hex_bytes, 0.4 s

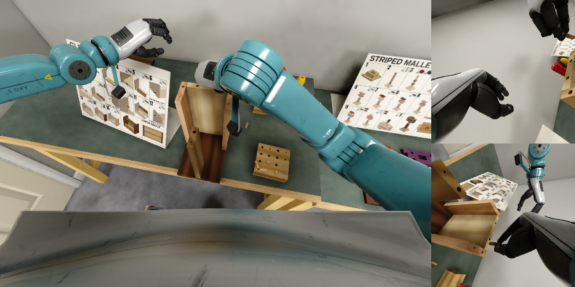R 16 351 354, 32 79 53, -86 1 51, 0, tips 15 37 124, 16 56 126, 6 44 67. L -143 328 480, 42 65 64, -62 71 -33, 21, tips 15 -29 124, 21 -65 126, 4 -65 126. Base. Head 0 62. Camera 1476, 0 88 47, 100 0 0

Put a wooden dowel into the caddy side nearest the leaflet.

827AD97F17B080077DFFF8118237F38047E68008008007FA800800800800800800C82800800800800800800800800800800800800800800
